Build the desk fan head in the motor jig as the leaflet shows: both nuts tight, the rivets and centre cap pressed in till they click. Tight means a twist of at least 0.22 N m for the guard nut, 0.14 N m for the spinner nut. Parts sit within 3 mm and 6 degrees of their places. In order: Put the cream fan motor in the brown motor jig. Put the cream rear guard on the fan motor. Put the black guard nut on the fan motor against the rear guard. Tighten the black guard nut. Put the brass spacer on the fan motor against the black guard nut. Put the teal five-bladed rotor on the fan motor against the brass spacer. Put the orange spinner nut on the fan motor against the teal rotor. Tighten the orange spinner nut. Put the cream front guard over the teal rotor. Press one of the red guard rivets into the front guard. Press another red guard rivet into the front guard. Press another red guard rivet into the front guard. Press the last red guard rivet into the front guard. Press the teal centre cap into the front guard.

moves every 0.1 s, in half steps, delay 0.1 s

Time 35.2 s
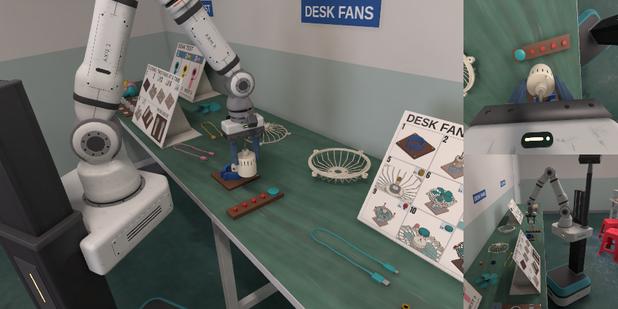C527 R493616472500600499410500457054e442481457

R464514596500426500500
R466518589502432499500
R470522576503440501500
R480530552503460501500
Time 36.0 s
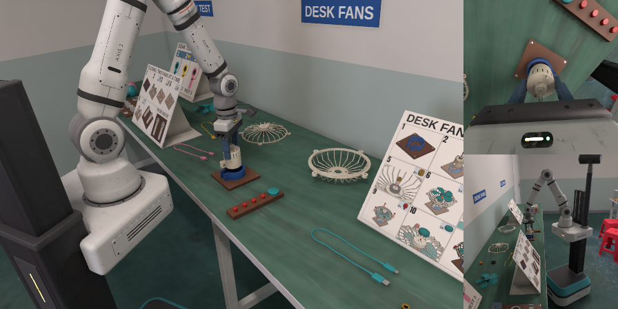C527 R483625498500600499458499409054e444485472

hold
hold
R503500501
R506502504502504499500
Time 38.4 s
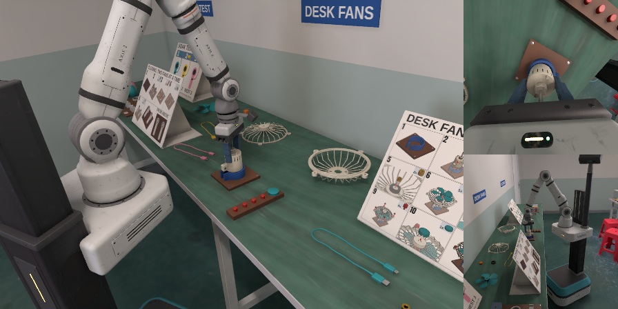C527 R484628499500600499456500410054e447487475

R499494498
R499498496
R499502498
R500504500
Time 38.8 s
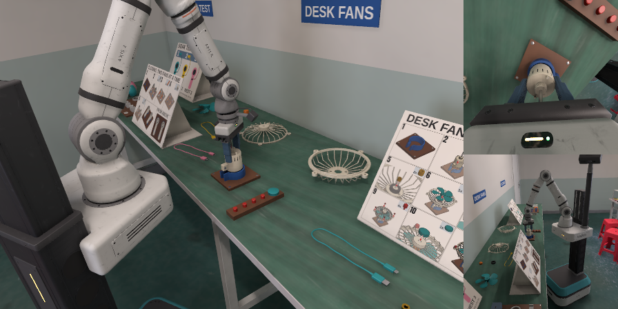C527 R484628499501600500456501410054e447487474

R498506501
R498508501
R498510501
R501510502
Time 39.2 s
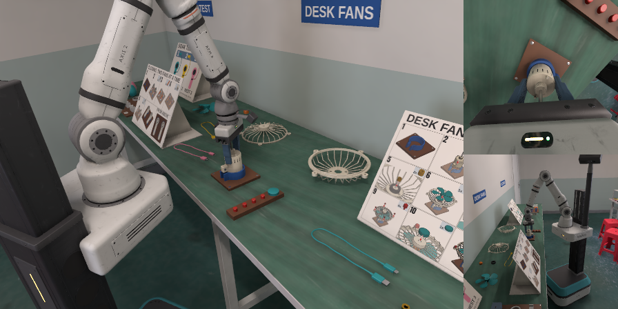C527 R484629499501600500456500410054e448488475

R501510502
R501510502
R501510502
R500510500
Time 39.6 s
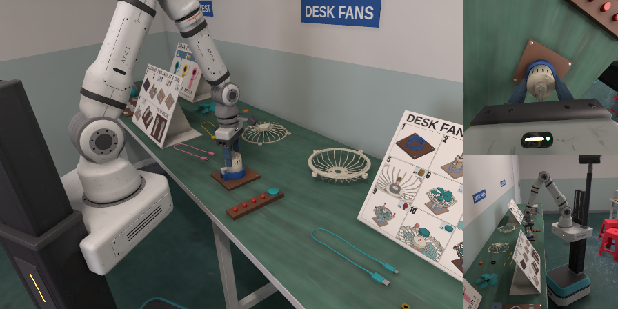C527 R484631499501600500456500410054e449489476

R500510500
R500510500
R500506500
hold
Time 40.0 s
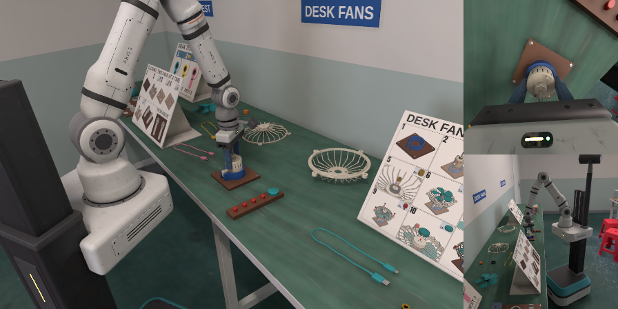C527 R484633499500600500456500410054e451490477

hold
hold
R498504501500500500520
hold
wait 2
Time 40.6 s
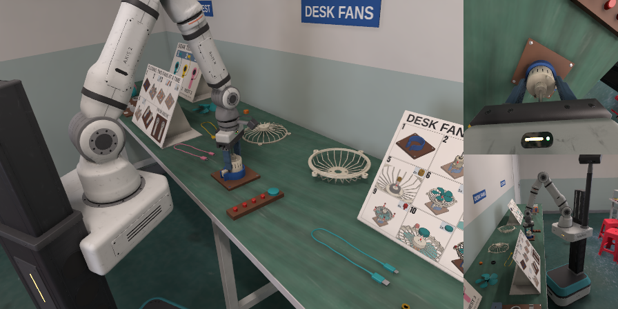C527 R483634499500600500456500410065e451490477

R499498498
hold
hold
hold
R497468499
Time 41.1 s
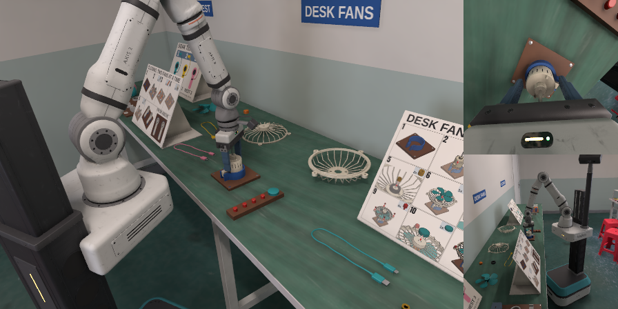C527 R483634499500600500456500410074e451490477

R502438499500502500493
R530434496500506500500
R567454491500510500491
R594470490500512500500
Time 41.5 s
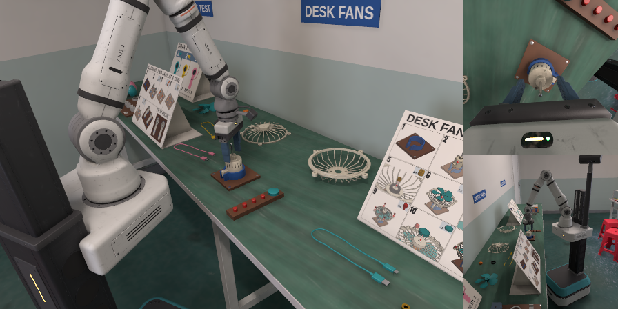C527 R485625499501600500455501411067e446486472

R602474489500512500495
R605476492500512500500
R610480493500512500495
R607482492499510498500
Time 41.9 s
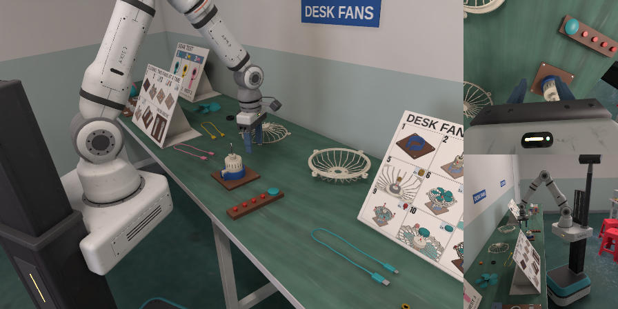C527 R505619497500600500448501415058e452488470

R602480487499510498495
R601478485500512500500
R605478486500512500495
R606478488499512498500
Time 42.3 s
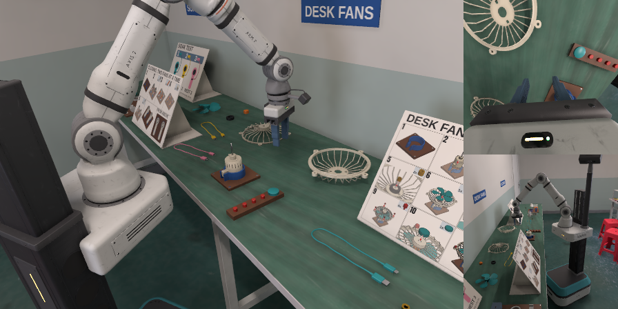C527 R526615495500600500441500419048e462494468

R604478488499512498495
R603478487500512500500
R605480486500512500495
R603478487499512498500
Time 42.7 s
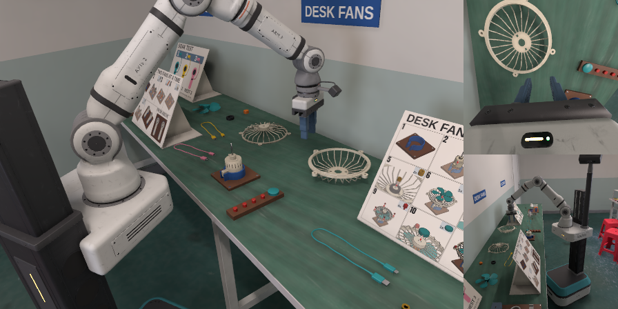C527 R547611492500600500435500424038e472502467

R595482492499510498500
R568514495500508500500
R537546497500506500500
R513544500499504498500
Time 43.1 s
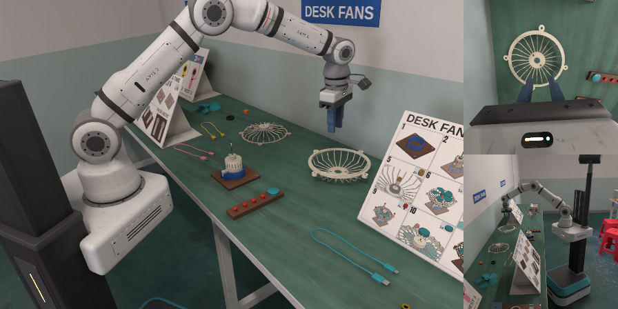C527 R565608490500600500429500429033e482514467

hold
hold
hold
R500502500
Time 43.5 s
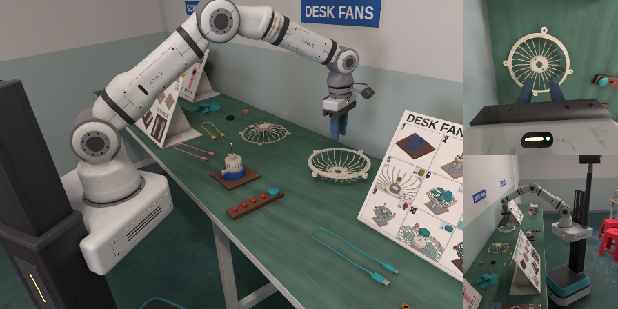C527 R567614490501600499428500430033e485517467

hold
R497502499500502500500
R489506504500514500500
R481514507500528500500
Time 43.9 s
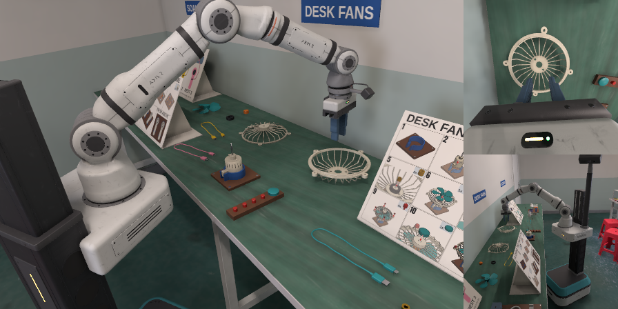C527 R567614490501600499428500431033e485517467

R476516511500536500500
R474518509500538500500
R474518509500538500500
R475518509500538500500
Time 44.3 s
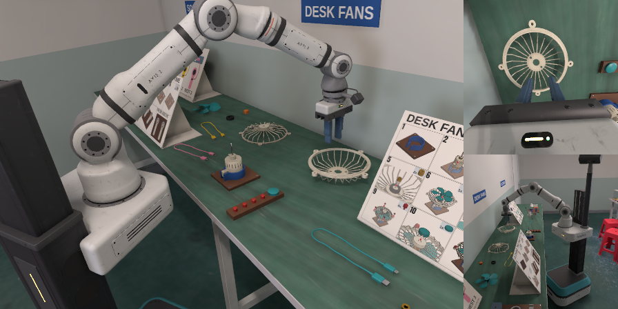C527 R562617492501600499415500448033e483516469

R475516509501538502500
R474514509501538502500
R473514507500538500500
R473518507500536500500
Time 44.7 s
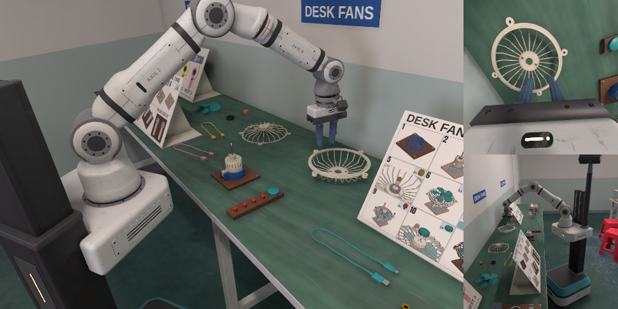C527 R557621494500600499404500473033e482514470

R475520507500536500500
R475520507500536500500
R473518507500538500500
R473518507500536500500
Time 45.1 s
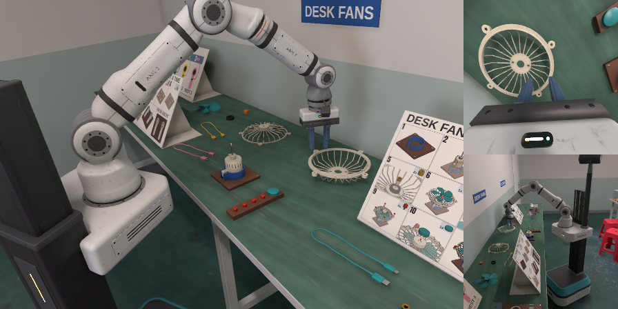C527 R552625495500600499400500498033e480512471

R477522506500532500500
R480530505500526500500
R484538503500516500500
R490544501500508500500
